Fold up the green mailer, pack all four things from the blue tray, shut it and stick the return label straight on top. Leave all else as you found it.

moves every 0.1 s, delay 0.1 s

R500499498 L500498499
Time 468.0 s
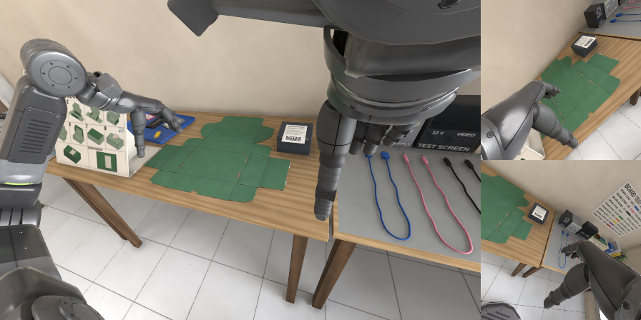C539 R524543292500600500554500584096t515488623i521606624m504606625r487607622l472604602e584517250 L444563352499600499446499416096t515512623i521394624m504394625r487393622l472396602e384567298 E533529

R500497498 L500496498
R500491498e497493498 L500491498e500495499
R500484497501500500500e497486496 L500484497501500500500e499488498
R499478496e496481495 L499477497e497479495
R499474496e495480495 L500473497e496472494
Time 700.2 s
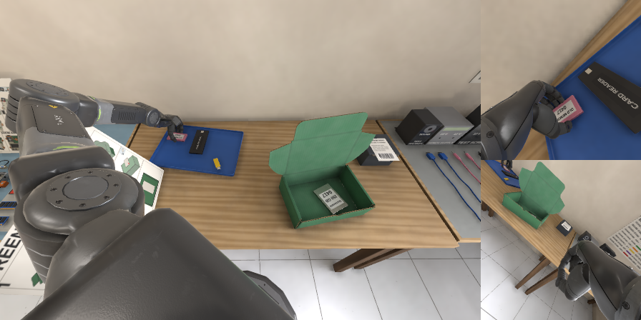C551 R649610239496598521482479596000t516541606i519550607m507545563r490543556l478541551e612553148 L427656411499600499476499403040t516482624i520426625m504427625r487429622l472431609e404560328 E539550

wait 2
L500497500499500500500
L500492501
L500485502
L500478501
L500470501t500478495m501508497r500501500
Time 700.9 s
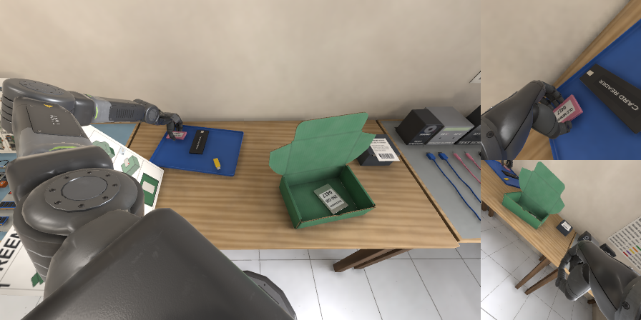C552 R649610239496598521482479596000t516541606i519550607m507545563r490543556l478541551e612553148 L427652411499600498476498403040t516482624i520426625m504426626r488431621l472431609e402558326 E539550

L501463501
L500458501
L500457500
L500471500
hold
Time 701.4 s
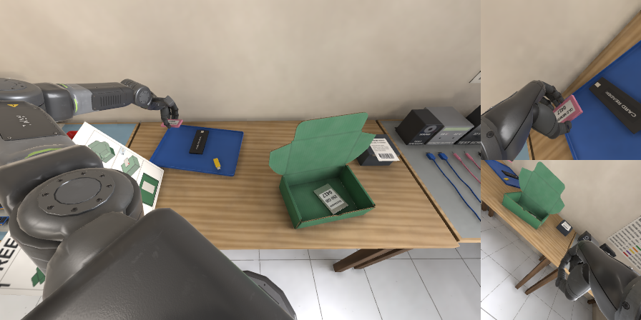C551 R649610239496598521482479596000t516541606i519550607m507545563r490543556l478541551e612553148 L427633412499600499476499403040t515482624i520426625m504426625r488431621l472431609e396554320 E539550

hold
hold
hold
L516498484498503501500
L532497467497505502500
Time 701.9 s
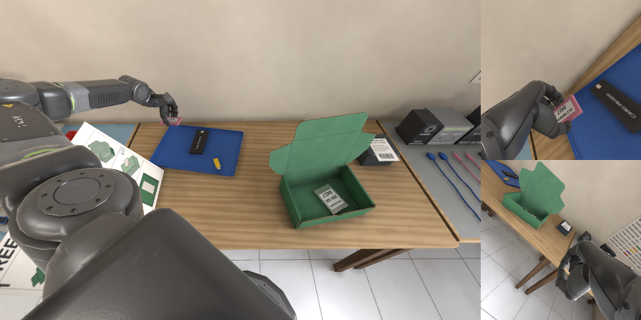C552 R649610239496598521482479596000t516541606i519550607m507545563r490543556l478541551e612553148 L429633410499600497475497403040t515482624i520426625m504426625r488431621l472431609e396553319 E539550

L542496458497507502500
L541497458496507501500
L541497459496507501500
L541498460496506502500
L541497460496506502500e498503499
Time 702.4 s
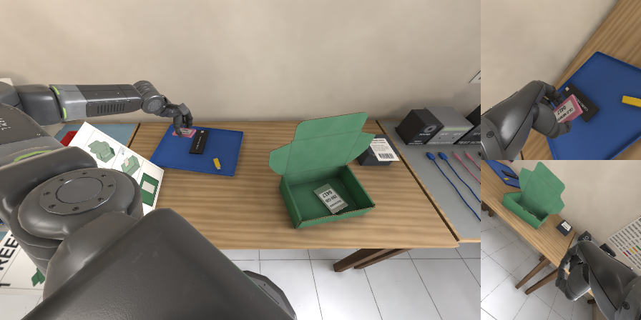C551 R649610239496598521482479596000t516541606i519550607m507545563r490543556l478541551e612553148 L449632389495600492464491407040t515482624i520426625m504426625r488431621l472431609e393551315 E539550

L540497459496507501500
L540497459496507501500
L540498459495507501500
L541498460495507502500
L542498460496507502500
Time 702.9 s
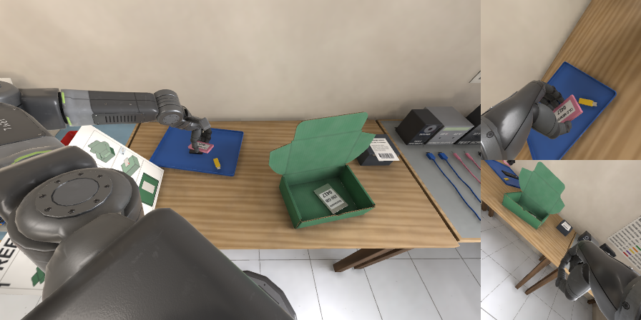C551 R649610239496598521482479596000t516541606i519550607m507545563r490543556l478541551e612553148 L469631368491599487454484413040t515482624i520426625m504426625r488431621l472431609e394553318 E539550

L541498460496507502500
L540497460496507501500
L536498461496509502500
L533499461496512503500
L530499462495516503500
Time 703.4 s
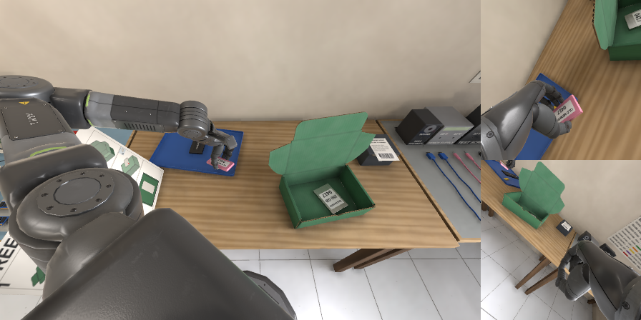C551 R649610239496598521482479596000t516541606i519550607m507545563r490543556l478541551e611553148 L487630347485597483442477422040t515482624i520426625m504426625r488431621l472431609e403557328 E539550

L527498464495518504500
L525499466495519504500e524506520
L525499467495519504500e528506521
L530496467497515503500e535507524
L536494466498509501500e544508526
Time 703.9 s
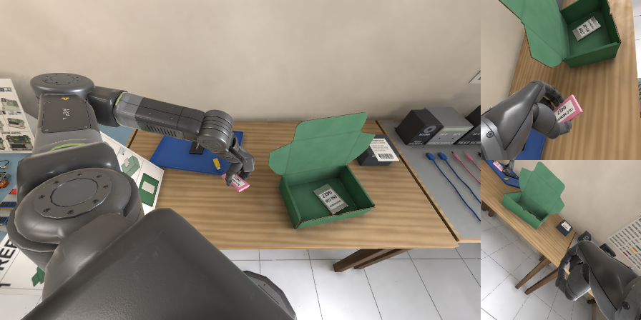C551 R649610239496598521482479596000t516541606i519550607m507545563r490543556l478541551e612553148 L500629329473595482423467445040t515482624i520426625m504426625r488431621l472431609e416561338 E539550

L542492468t502478495i501513498r499500500
L546492471500500498500
L548492477502499497500
L548494484503501495500
L550497497504504492500
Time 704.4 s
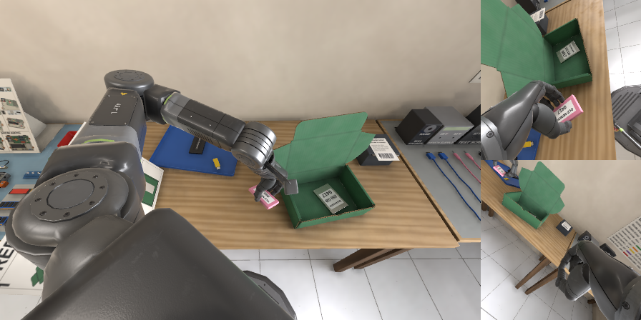C551 R649610239496598521482479596000t516541606i519550607m507545563r490543556l478541551e611553148 L523625316476596485421471446040t516482624i522426626m505426625r487430621l472431609e444566349 E539550

L551500508505506491500e538505504
L552501515506507490500e533504502
L553502517506507489500e529505501
L548509517506506489500
L541518517505505490500
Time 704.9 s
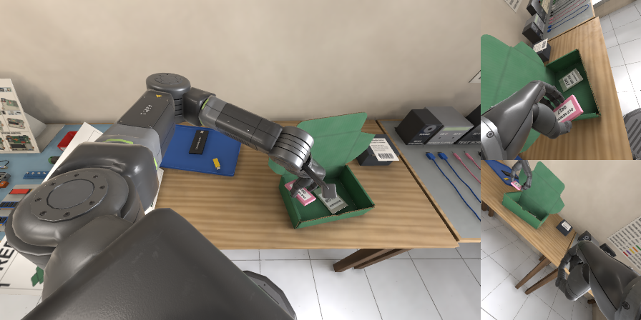C551 R649611239496598521482479596000t516541606i519550607m507545563r490543556l478541551e611553148 L550627322491599495412490454040t516482624i522426626m505426625r487430621l472431609e461569350 E539550

L528531514504503492500
L517539511503501494500
L507543506
L502541503e503520494
L498536502
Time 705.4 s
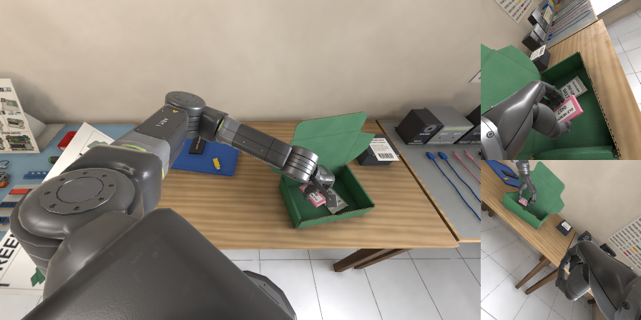C551 R649610239496598521482479596000t516541606i519550607m507545563r490543556l478541551e611553148 L559645326498600499410498456040t516482624i522426626m505426625r487430621l472431609e465580346 E539550

L498529502
L499523501
L499518500
L499510500
hold
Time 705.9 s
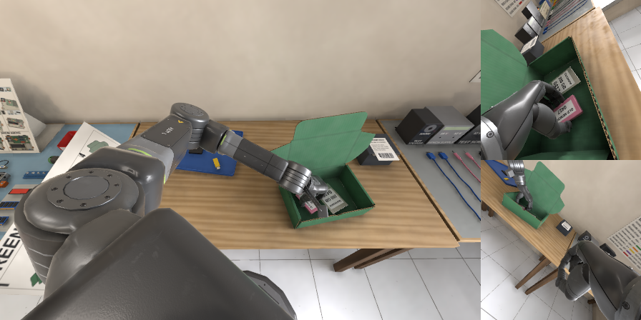C551 R649610239496598521482479596000t516541606i519550607m507545563r490543556l478541551e611553148 L559656327499600500410499456040t516482624i522426626m505427625r487431621l472431609e465585344 E539550

Li499513497m499509497r501499501
hold
hold
L499500501500500500500
hold
hold
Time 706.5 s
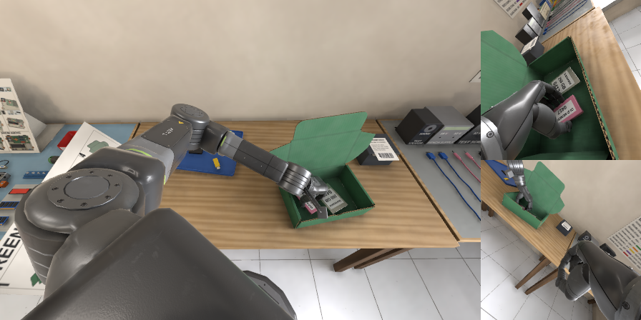C551 R649610239496598521482479596000t516541606i519550607m507545563r490543556l478541551e611553148 L560656327499600501410500456040t516482624i522426626m503427625r488430621l472431609e465586344 E539550

hold
L499499501500500500500
hold
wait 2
L500500500t500484497i500509498m501506498
Lt500495500i500503500m500502500
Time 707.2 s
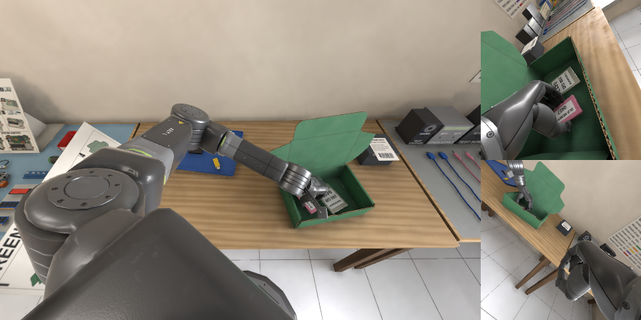C551 R649610239496598521482479596000t516541606i519550607m507545563r490543556l478541551e611553148 L560655327499600501410499456041t516482624i522426626m504427625r488430621l472431609e465586344 E539550

Lt500501500i500499500m500499500l500499500
Lt500501500i500499500m500499500r500498500l500498500
Lt500501500i500498500m500498500r500497500l500497500
Lt500502500i500498500m500497500r500496500l500497500
Lt500505500i500494500m500494500r500491500l500492500
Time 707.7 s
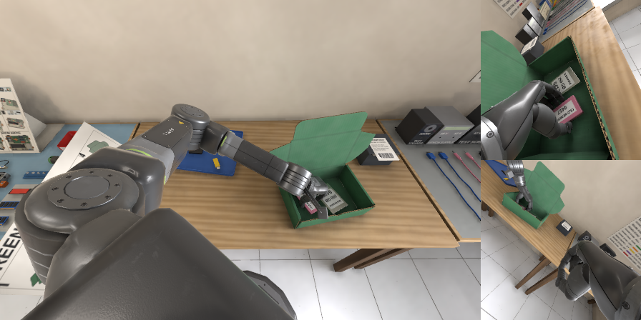C551 R649610239496598521482479596000t516541606i519550607m507545563r490543556l478541551e611553148 L560656327499600501410499456046t516485625i522423626m504424625r488427621l472428609e465586344 E539550

Lr500491500l500488500
Lt499502500m500496500r500493500
Li499499500
L499497500
L498487500499500500500
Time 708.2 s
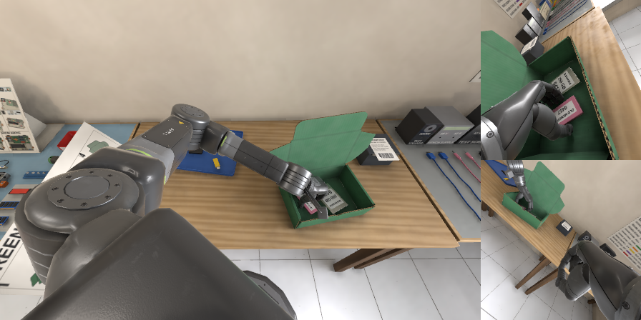C551 R649610239496598521482479596000t516541606i519550607m507545563r490543556l478541551e611553148 L560655327499600501410499456055t515488625i521418626m504419625r488418622l472416609e465586344 E539550

L498474499
L499459500
L497450499499500501500e499473509
L492447496499500502500e498469510
L484451491498500504500
